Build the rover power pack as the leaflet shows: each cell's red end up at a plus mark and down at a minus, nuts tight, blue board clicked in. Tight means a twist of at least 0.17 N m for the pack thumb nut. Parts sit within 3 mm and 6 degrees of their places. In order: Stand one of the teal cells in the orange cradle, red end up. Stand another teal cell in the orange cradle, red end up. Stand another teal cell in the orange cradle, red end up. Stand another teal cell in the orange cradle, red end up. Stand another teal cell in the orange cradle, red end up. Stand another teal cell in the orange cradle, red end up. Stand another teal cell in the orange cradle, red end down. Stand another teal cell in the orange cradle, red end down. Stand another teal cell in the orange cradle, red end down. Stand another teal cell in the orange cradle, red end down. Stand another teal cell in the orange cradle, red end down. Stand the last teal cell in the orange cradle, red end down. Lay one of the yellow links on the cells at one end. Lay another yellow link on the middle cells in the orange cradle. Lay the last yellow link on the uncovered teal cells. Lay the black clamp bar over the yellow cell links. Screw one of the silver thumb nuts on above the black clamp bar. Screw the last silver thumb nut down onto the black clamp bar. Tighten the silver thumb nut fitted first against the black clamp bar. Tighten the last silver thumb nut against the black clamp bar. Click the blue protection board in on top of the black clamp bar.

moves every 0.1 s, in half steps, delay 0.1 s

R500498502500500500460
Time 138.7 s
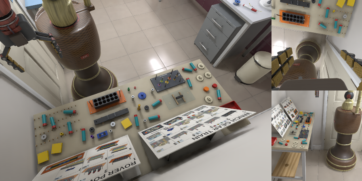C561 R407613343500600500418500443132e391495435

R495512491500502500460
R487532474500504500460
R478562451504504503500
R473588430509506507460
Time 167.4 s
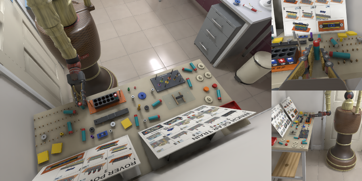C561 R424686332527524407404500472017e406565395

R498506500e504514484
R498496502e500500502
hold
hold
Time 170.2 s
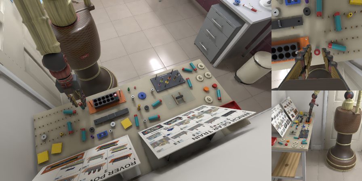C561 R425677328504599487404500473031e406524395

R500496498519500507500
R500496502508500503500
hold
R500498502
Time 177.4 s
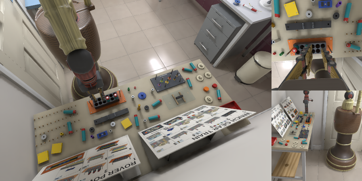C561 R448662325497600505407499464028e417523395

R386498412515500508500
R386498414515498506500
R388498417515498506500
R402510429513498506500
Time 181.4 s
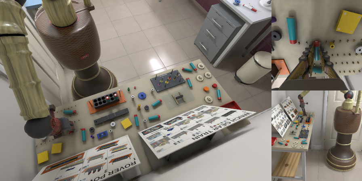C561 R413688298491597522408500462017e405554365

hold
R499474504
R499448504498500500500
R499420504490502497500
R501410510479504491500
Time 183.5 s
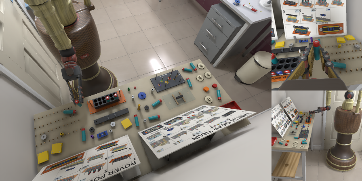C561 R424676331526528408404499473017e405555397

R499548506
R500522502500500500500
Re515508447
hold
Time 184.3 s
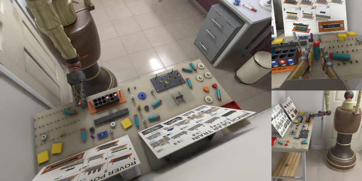C561 R424685332527524407404500472017e407563392

R498498502
Re506506472
R498498502
Re505506480
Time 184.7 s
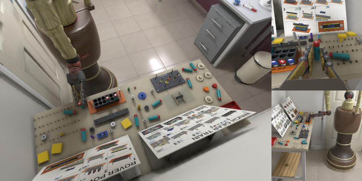C561 R424685332527524407404500472017e407563391

hold
R498498502
R498502502
R500504502
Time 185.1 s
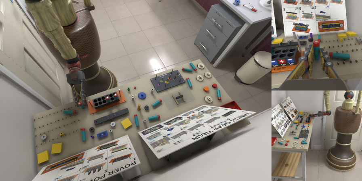C561 R423685332527524407404500473017e407564389

R500506500
R500506500
R500506502
R499496504
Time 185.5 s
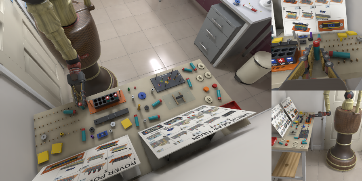C561 R424686331527523407404500473017e407566388

hold
hold
hold
hold
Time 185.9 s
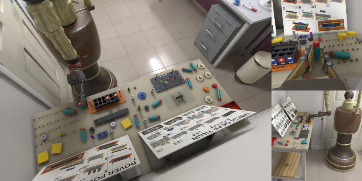C561 R424686332527524407404500473017e407565389

hold
R498498502500500500514
hold
hold
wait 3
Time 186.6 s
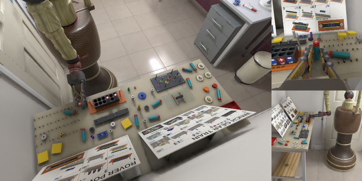C561 R424686332527524407404500472023e407565389

hold
hold
R500494500506500503500
R500488500519500507500
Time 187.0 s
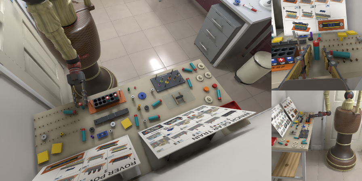C561 R424686332527525407404500473031e407564389

R500480498533500508500
R500478500543500512500
R502478498551500515500
R502478498556500517500
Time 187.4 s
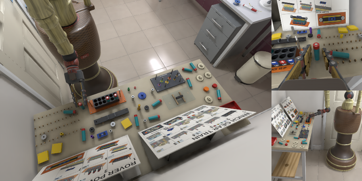C561 R424684331525544414404500472031e406549393

R503478496560500518500
R501478496564500518500
R501480494564500518500
R501482492562500518500
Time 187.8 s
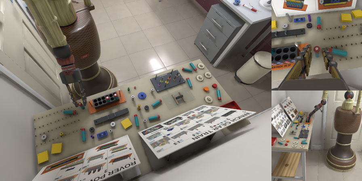C561 R424680330516581444404500472031e404523401

R503486494558500516500
R503488492554500515500e511504465
R499490494551502515500e514520453
R499492494543502514500e515530449
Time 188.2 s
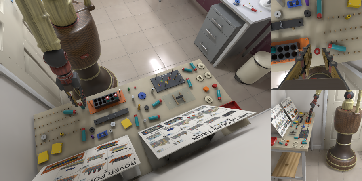C561 R425678328506598480404500472031e406522396

R501494494533500510500
R500498500518500504500
hold
R499496504500500500500
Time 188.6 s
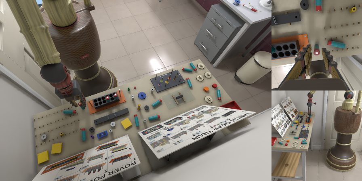C561 R425677327500600500404500472031e407525391

hold
hold
R500498500
hold
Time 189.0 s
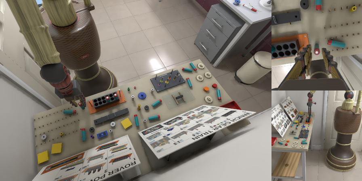C561 R425677328500600500404500472031e407525391

R500496500
hold
hold
hold
R500496502500500500469
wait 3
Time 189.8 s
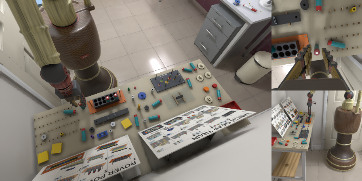C561 R425677327500600500404500472031e407525390

hold
hold
hold
hold
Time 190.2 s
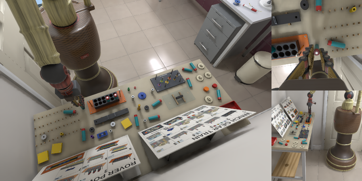C561 R425677327500600500404500472017e407525390

hold
hold
R500488502
R500466502
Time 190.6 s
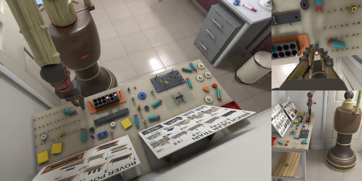C561 R425677327500600500404500472016e407524391

R498436502
R497404504500502500500
R503392506
R518402504
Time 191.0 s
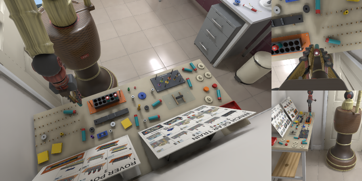C561 R425660327500600499404500473016e404515400

R539430509502496500500
R569460511500490500500
R591484516500486500500
R595502516500486500500
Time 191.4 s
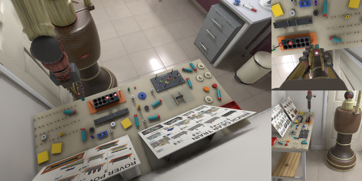C561 R435650329500600499405500469016e407512404

R581520515500488498500
R553546511
R528564506500498498500
R508568503
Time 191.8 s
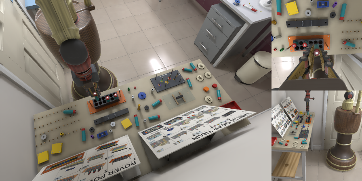C561 R451659331499600500407499462016e417517401

R498552502
R496526501
hold
hold
